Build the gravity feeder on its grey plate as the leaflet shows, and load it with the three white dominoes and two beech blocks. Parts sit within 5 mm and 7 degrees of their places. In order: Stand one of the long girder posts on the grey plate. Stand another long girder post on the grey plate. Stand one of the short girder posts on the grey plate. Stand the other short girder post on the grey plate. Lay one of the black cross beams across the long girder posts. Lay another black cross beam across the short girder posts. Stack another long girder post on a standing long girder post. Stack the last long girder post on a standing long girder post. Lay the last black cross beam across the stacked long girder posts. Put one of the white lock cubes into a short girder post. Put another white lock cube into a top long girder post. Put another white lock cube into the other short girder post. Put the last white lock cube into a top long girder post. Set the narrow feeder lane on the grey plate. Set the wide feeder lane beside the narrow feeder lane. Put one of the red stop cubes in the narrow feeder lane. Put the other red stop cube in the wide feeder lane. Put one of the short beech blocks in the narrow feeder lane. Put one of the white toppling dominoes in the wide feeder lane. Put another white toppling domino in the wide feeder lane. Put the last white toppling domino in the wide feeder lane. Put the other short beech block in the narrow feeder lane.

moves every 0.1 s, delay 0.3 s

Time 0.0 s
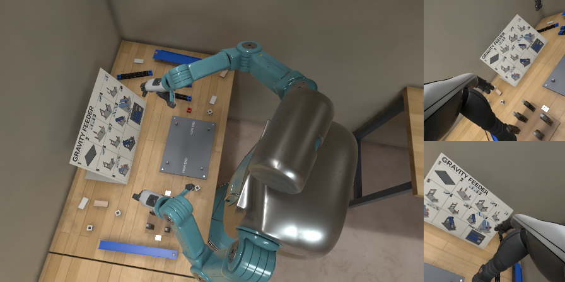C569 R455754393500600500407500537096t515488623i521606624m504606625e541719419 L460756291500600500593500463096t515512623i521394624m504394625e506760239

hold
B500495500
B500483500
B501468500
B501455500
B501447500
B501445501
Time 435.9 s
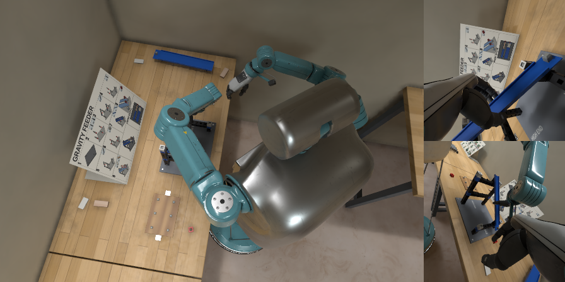C569 R535772409500600500407500463022t515522625i515573625m506543574e625739410 L477785372488580441598502482029t516476624i522432625m504431625e475706344

hold
hold
Lt501492499i499505499m501503499
Lt500497500i500502500m500501500
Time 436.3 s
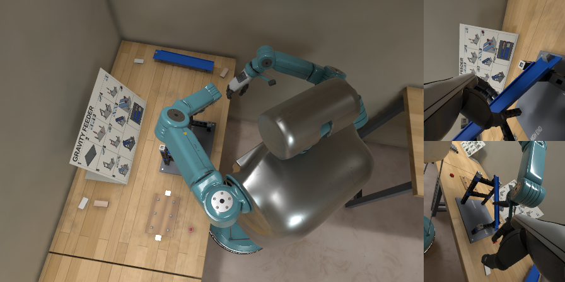C569 R535772409500600500407500463022t515522625i515573625m506543574e625739410 L477786373488580441598502482029t515476624i522432625m504431625e476708344

Lt500501500i500499500m500499500
Lt500501500m500498500
L500501500t500502500i500498500m500498500
Lt500502500i500498500m500497500
Lt500505500i500494500m500494500
Lt500507500i500492500m500492500
Li500493500
hold
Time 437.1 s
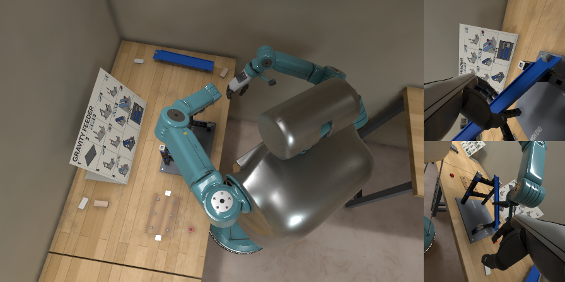C569 R535772409500600500407500463022t515522625i515573625m506543574e625739410 L477786373488580441598502482035t515479624i521429625m504429625e476708344

hold
hold
L500499500
L501497502
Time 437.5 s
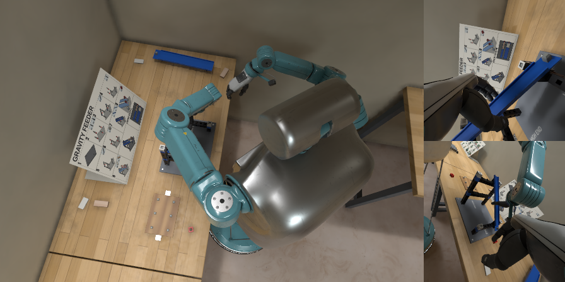C569 R535772409500600500407500463022t515522625i515573625m506543574e625739410 L477786373488580441598502482050t515485624i521421625m504421625e476708344

L501494504
L502491507e501500501
L502489509e501503501
L502487509e501504500
L502487509e501504500
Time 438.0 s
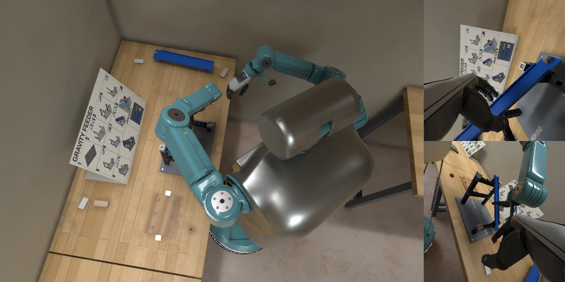C569 R535772409500600500407500463022t515522625i515573625m506543574e625739410 L477784374488580441598502482050t515485624i521421625m504421625e476708344

L501490506
L501495504e501504500
L500497503500499500500
hold
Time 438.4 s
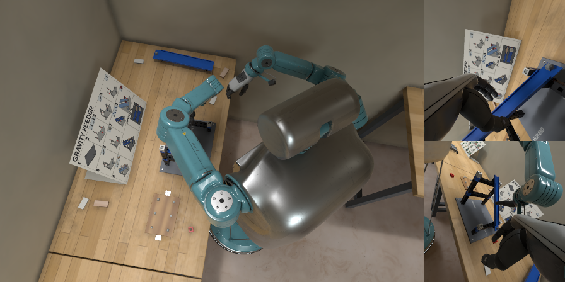C569 R535772409500600500407500463022t515522625i515573625m506543574e625739410 L478779378488580441598502482050t515486624i521421625m504421625e476709344

L500500500500500500500
hold
hold
L499498504501503499500t500501500i500499500m500499500
L498495509503506498500t500502500i500498500m500498500e497490500
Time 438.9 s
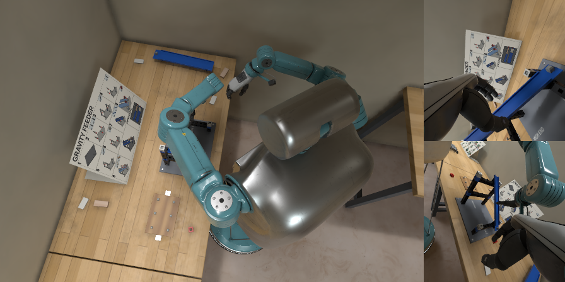C569 R535772409500600500407500463022t515522625i515573625m506543574e625739410 L478778378488580441599502483050t515486624i521421625m504421625e477710344

L496492514505509496500t500502500
L495491517505511495500t500502500i500498500m500498500
L494491519506513494500t500502500i500498500m500498500
L494491519507513494500t500502500i500498500m500498500
L494489519507513495500t500503500i500497500m500498500
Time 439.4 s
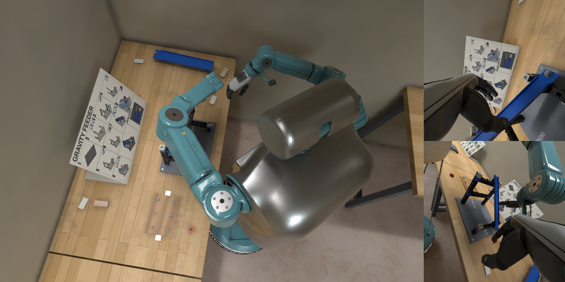C569 R535772409500600500407500463022t515522625i515573625m506543574e625739410 L477776382487582445597499476053t515487624i522420625m504419625e475707344

L495489519506513495500m500498500
L493489520506513495500t500503500i500497500m500497500
L493491521507513494500
L492493522507513494500t500503500i500498500m500498500e491491494
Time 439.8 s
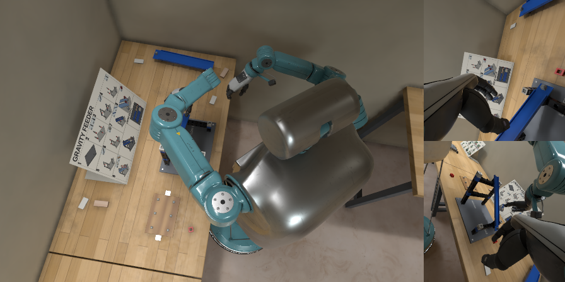C569 R535772409500600500407500463022t515522625i515573625m506543574e625739410 L475772390484588455590494458057t515489624i522417625m504417625e471702342

L493497523507513495500i500498500m500498500
L493502523507513495500t500502500i500498500m500498500
L494505524507513494500t500502500i500498500m500498500
L494508525506513494500t500502500i499498500m500498500
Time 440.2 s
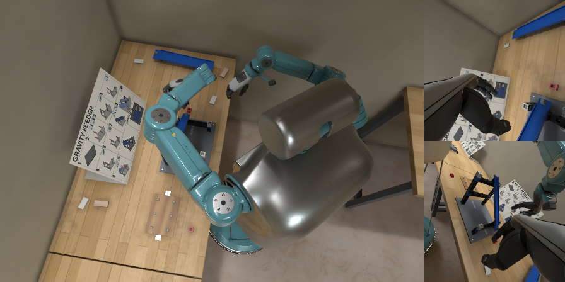C569 R535772409500600500407500463022t515522625i515573625m506543574e625739410 L473769400484593466580492441063t515492624i522414625m504414625e467698340

L493509527506513495500t500502500i499498500m500498500
L493508527507513495500t500502500i500498500m500498500
L493508526507513494500t500503500i500498500m500498500
L492510524507513494500i500498500m500498500
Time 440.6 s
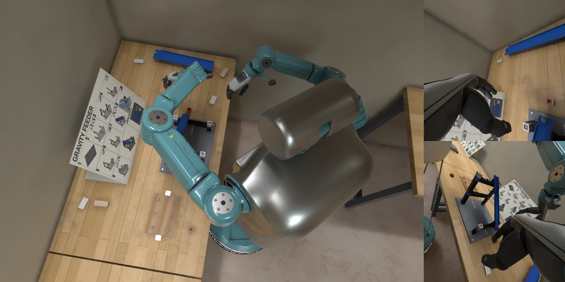C569 R535772409500600500407500463022t515522625i515573625m506543574e625739410 L470770410487596477567491426068t515495624i521412625m504412625e466700338

L492510524507513494500t500502500i500498500m500498500
L493509524507513495500t500502500i500498500m500498500
L495507523507512495500t500502500i500498500m500498500
L496505519506510496500
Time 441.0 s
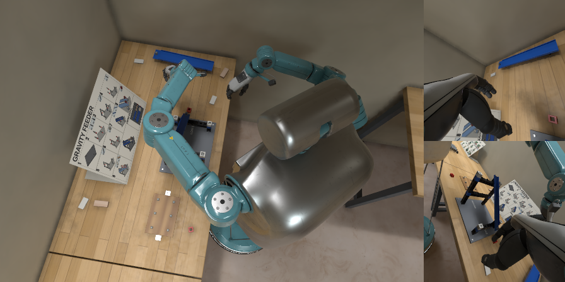C569 R535772409500600500407500463022t515522625i515573625m506543574e625739410 L468774422492599487551493414073t515497624i521409626m504409625e466704338

L497504515505507497500
L498503509503504498500
hold
hold
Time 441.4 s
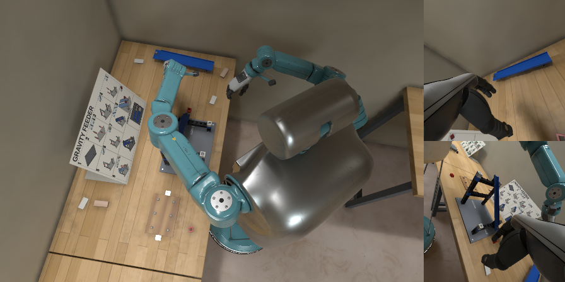C569 R535772409500600500407500463022t515522625i515573625m506543574e625739410 L466777431498600497535498406077t515499624i521407626m504407625e470709340

hold
hold
L499500499
L499500498 B500500499
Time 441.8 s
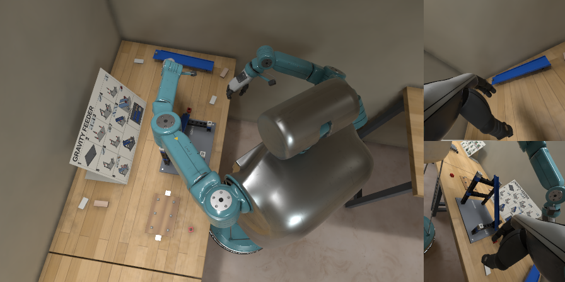C569 R535772409500600500407500463022t515522625i515573625m506543574e625739410 L466778434499600499531500405078t515499624i521407626m504407625e472711341

L498500497 B501500498
L497500496500499500500e495495497 B502499496
L496500494 B502499495
L495499493500498500500 B502499493
L494500490 B503499492
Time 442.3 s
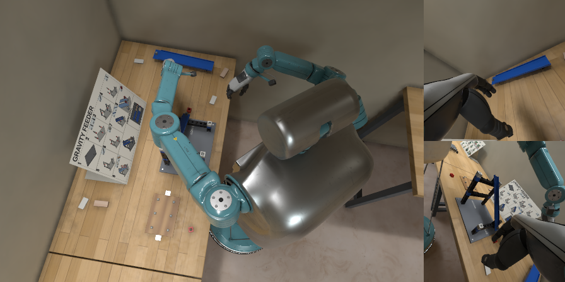C569 R535772409500600500407500463022t515522625i515573625m506543574e625739410 L465778433499600499531500405078t515499624i521407626m504407625e471711340

L492500489500498500500 B503498491
L491501488499498500500 B503498490
L491500486499498500500 B504498489
L491499485500497500500 B505498488
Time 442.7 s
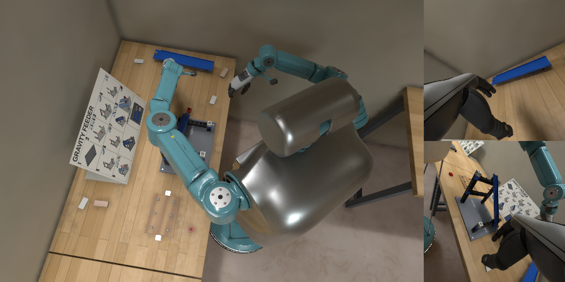C569 R537772411500600500406500465022t515522625i515573625m506543574e627739410 L466778434499600500531500405078t515499624i521407626m504407625e467709341

L489500484500497500500 B505498487
L488500483500497500500 B505497485
L488500481500497500500 B506497484
L488500480500497500500 B506497483
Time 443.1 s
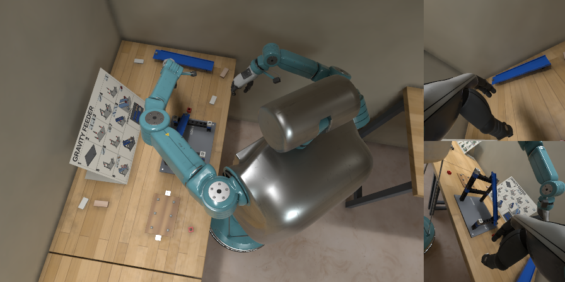C569 R541772414500600500405500468022t515522625i515573625m506543574e630739410 L465778434499600499532500405078t515499624i521407626m504407625e462708342

L486501479500496500500e484494483 B506497482
L485500477500496500500 B507497482
L485500476499496499500 B507497481
L484500476499496499500 B507496480
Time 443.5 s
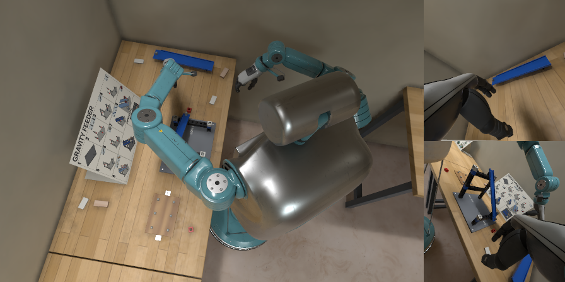C569 R545772418500600500404500473022t515522625i515573625m506543574e635739409 L466778434499600500531500405078t515499624i521407626m504407625e456707343

L484500475500496500500 B507496479
L484500474500495500500 B508496478
L482501473500495500500 B508496478
L482500473499495500500e485495477 B508496478
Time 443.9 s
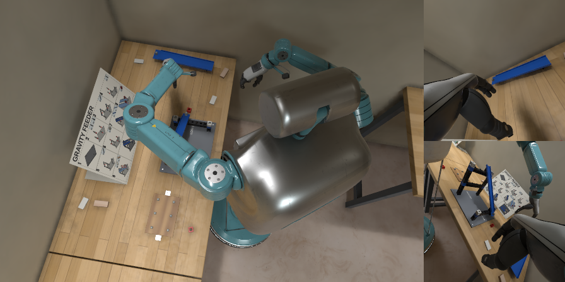C569 R551772422500600500402500478022t515522625i515573625m506543574e640739408 L465778434499600499531499405078t515499624i521407626m504407625e450706345

L482500472499495500500 B508496477
L482500472500495500500 B509496476
L481501471500495500500 B509496476
L481500471500495500500 B508496476
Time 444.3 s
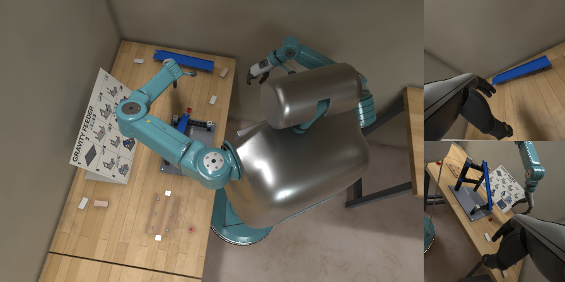C569 R559772427500600500401500485022t515522625i515573625m506543574e647739407 L466778434499600499532500405078t515499624i521407626m504407625e445705348

L481500470499495500500 B508496475
L481500470499495500500e488495473 B509495475
L481500471500495500500 B509495476
L481500471500495500500 B509496476
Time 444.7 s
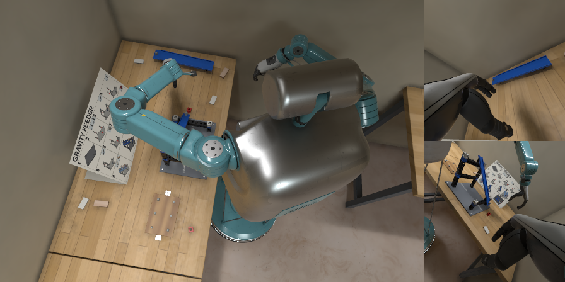C569 R567772432500600500400500492022t515522625i515573625m506543574e653739405 L465778434499600500532500405078t515499624i521407626m504407625e441704350

L481501470499495500500 B509496475
L480500470499495500500 B509496475
L481500471500495500500 B508496476
L482500471500495500500 B508496476
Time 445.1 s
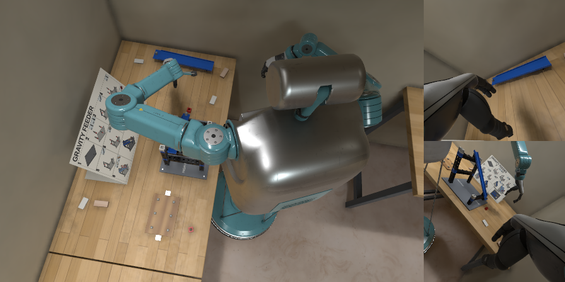C569 R576772436500600500400500500022t515522625i515573625m506543574e660739403 L466778434499600500531500405078t515499624i521407626m504407625e438703352

L482500471500495499500 B509495476
L482500472500495500500 B509495477
L482501474499495500500 B508496478
L483501474499495500500 B508497478
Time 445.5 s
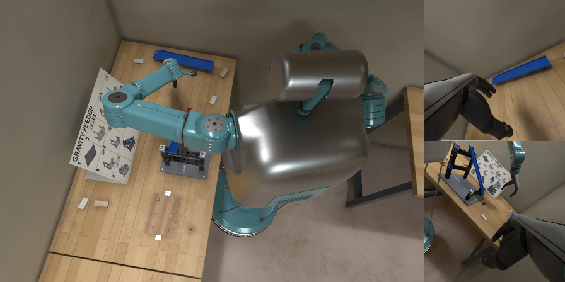C569 R585772439500600500400500508022t515522625i515573625m506543574e666739400 L466778434499600500531500405078t515499624i521407626m504407625e436702354

L483500473500496500500 B508496478
L484500475500496500500 B507496479
L485500476500496500500 B507496480
L485500476500496500500 B507497481
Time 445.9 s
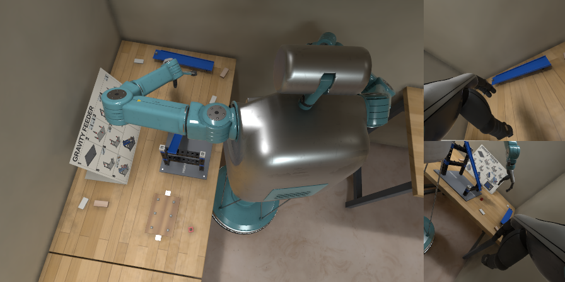C569 R593772442500600500401500514022t515522625i515573625m506543574e672739397 L466778434499600499532499405078t515499624i521407626m504407625e435701355

L485500478500496500500 B507497482
L486500480499496500500 B506497482
L487500480499496500500 B506497483
L488500481500497500500 B505497484
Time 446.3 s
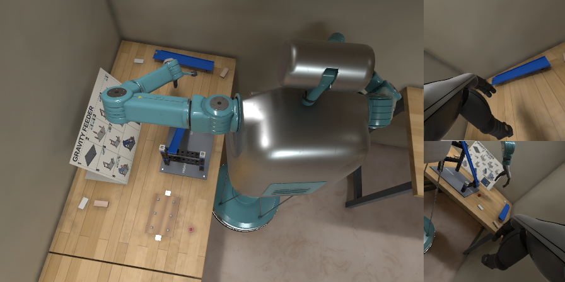C569 R601772443500600500402500521022t515522625i515573625m506543574e677739394 L466778434499600500531500405078t515499624i521407626m504407625e436699356

L488501482500497500500 B505497486
L489500484500497500500 B505498487
L490500485 B505498487
L491500487500498500500 B504498488
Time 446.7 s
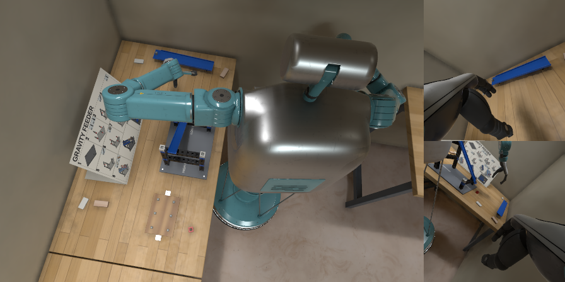C569 R608772444500600500403500526022t515522625i515573625m506543574e681739391 L466778434499600499531500405078t515499624i521407626m504407625e437697356

L492500488500498500500e501499486 B503498490
L493500489500498500500 B503499491
L494500491500498500500 B503499493
L495500493 B503499494
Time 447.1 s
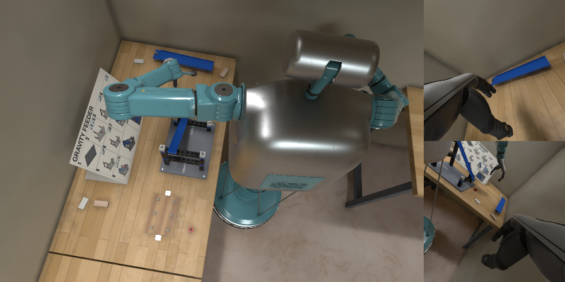C569 R613772445500600500404500529022t515522625i515573625m506543574e683739389 L466778434499600499531500405078t515499624i521407626m504407625e439695357

L496500494 B502499495
L497500495500499500500 B501499496
L498500497 B501499497
L499500498
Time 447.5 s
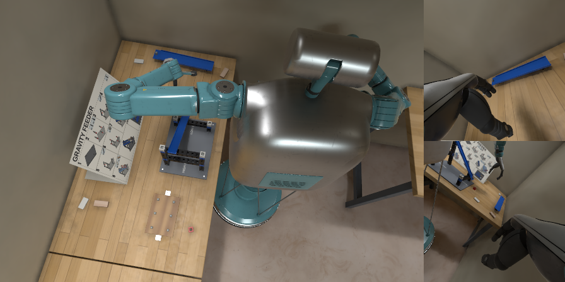C569 R616772445500600500405500532022t515522625i515573625m506543574e685740388 L466778434499600500531500405078t515499624i521407626m504407625e440694356

hold
hold
L501503507500502500500
L503507517500505500500
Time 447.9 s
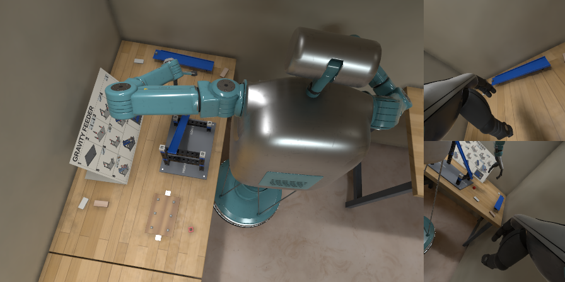C569 R617772445500600500405500533022t515522625i515573625m506543574e686740387 L466778434499600500531500405078t515499624i521407626m504407625e440694357

L504512528500509500500
L504514536500511500500
L504515540501512500500
L504516541501512500500
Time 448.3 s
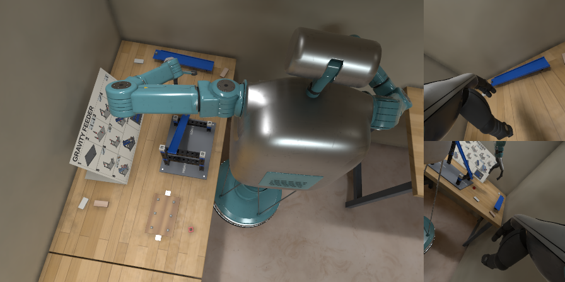C569 R617772445500600500405500532022t515522625i515573625m506543574e686740387 L467779437499600500528500404078t515500624i521407626m504407625e440695360

L504518540500512500500
L504518540500512500500
L505518540501512500500
L506518538501512500500t500499500
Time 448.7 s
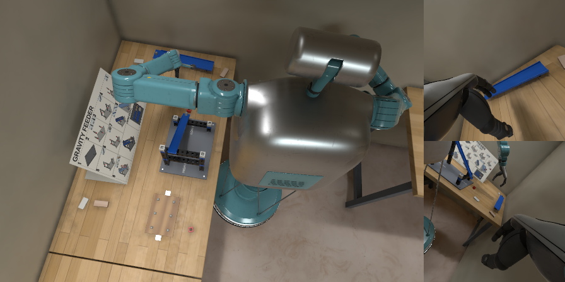C569 R617772445500600500405500533022t515522625i515573625m506543574e686740387 L469785453499600500511500401078t515500624i521407626m504407625e441699375

L506517535501511500500i500501500m500501500e515508537
L506517531501509500500
L504518525500507500500
L503519520500506500500
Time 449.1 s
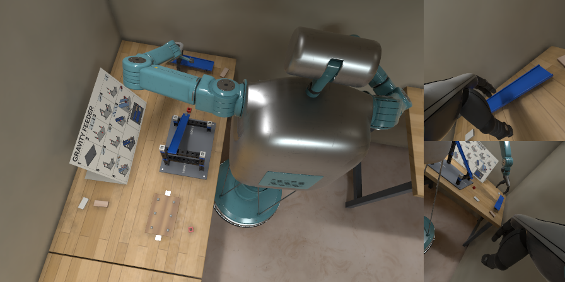C569 R617772445500600500405500533022t515522625i515573625m506543574e686740387 L472793469499600500494500400078t515499624i521407626m504407625e446705390

L502518518501505500500
L501517516501504500500e516512519
L500515511
L499514505
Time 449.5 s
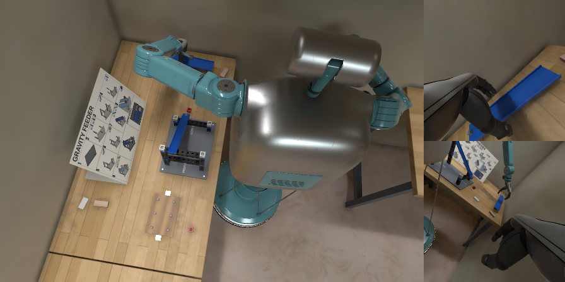C569 R617772445500600500405500533022t515522625i515573625m506543574e686740387 L474801480500600500482500402076t515499624i521408626m504408625e454707403

L499513502t500499500i500501500
L499513501
L500510501
L500507499500501500500
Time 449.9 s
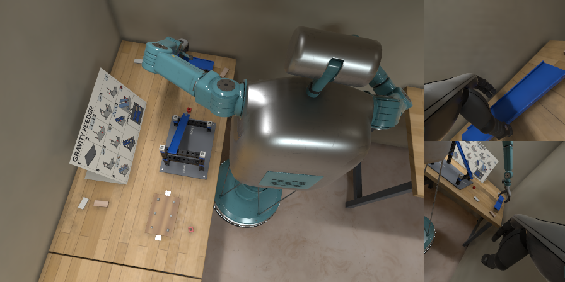C569 R617772445500600500405500532022t515522625i515573625m506543574e686739387 L475807485500600501479501402076t515499624i521408626m504408625e459712409

hold
hold
hold
L500501501t500499500
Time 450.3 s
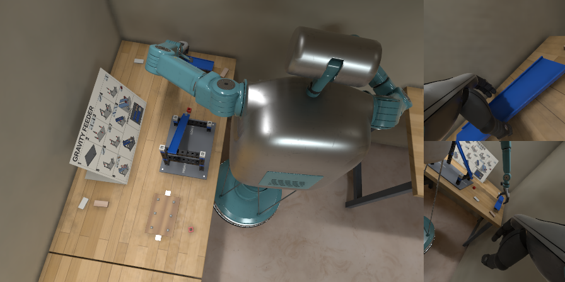C569 R617772445500600500405500532022t515522625i515573625m506543574e686739387 L475812485500600501478501402075t515498624i521408625m504408625e461716409

L500502501
L500504501t500495500i500503500m500502500
L500504501t500498500i500502500
L500504501t500497500
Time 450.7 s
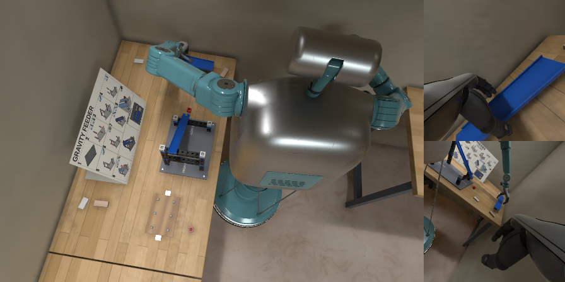C569 R617772445500600500405500532022t515522625i515573625m506543574e686739387 L475812485500600501478501402075t515498624i521408625m504408625e461716409

L500504500t500501500i500501500m500502500
L500503500
L500502500t500501500
hold
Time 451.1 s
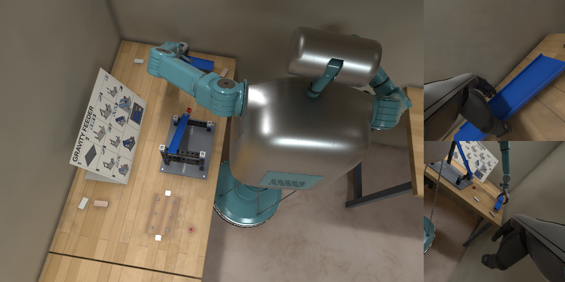C569 R617772445500600500405500533022t515522625i515573625m506543574e686739387 L475814486500600501478501402070t515495624i521410625m504410625e462718409

L500501500
hold
Lt500495500i500505500m500505500
hold
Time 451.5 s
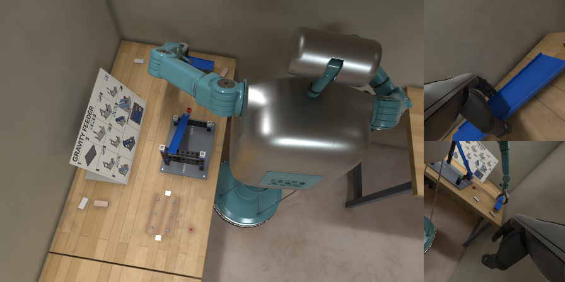C569 R617772445500600500405500533022t515522625i515573625m506543574e686739387 L475815486500600501478501402069t515495624i521411625m504411625e462719409

Lt500495500i500505500m500505500
Lt500495500i500505500m500505500
Lt500496500i500505500m500505500
Lt500496500i500505500m500505500
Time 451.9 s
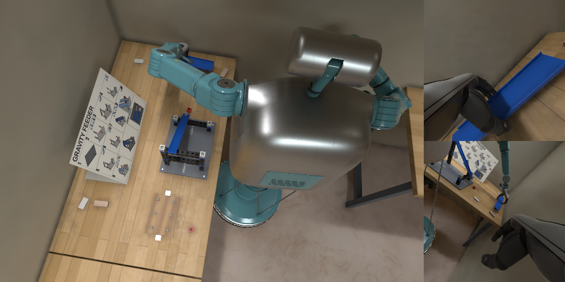C569 R617772445500600500405500532022t515522625i515573625m506543574e686739387 L475815486500600501478501402061t515491624i521416625m504415625e462719409

Lt500498500i500501500m500501500
Lt500494500i500503500
Lt500489499i500505499m500502499
Li500506499m500503499
Lt501488499i500507499m500505499
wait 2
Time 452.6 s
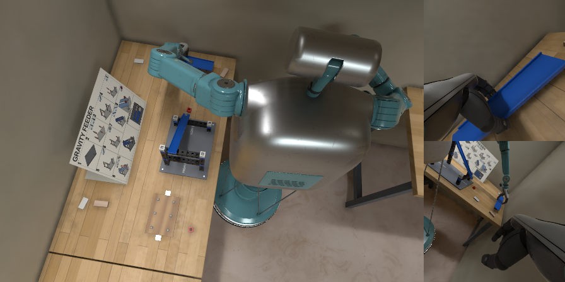C569 R617772445500600500405500532022t515522625i515573625m506543574e686739387 L475815486500600501478501402054t515488624i521419625m504419625e462719409

L500498500
L500496499
L500493500
L500491500
L501489500
L500488498
